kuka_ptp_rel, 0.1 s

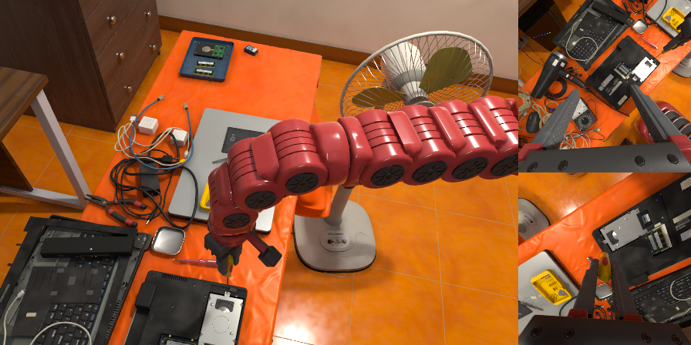R joints 43 30 -32 0 0 -30 55, 665 -120 184, 2 -1 -100, 55 83 0, 18. L joints 56 29 -32 12 12 -38 155, 710 160 399, 33 -29 -90, -65 -76 1, 80. Torso joints 724. Camera 595 193 902, 6 -60 -80, -98 -20 7

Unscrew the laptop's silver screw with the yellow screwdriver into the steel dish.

R: PTP_REL {A1 0.02, A2 0.05, A3 -0.01, A4 -0.05, A5 0.23, A6 0.03, A7 -12.65}
R: GRIP(1.2)
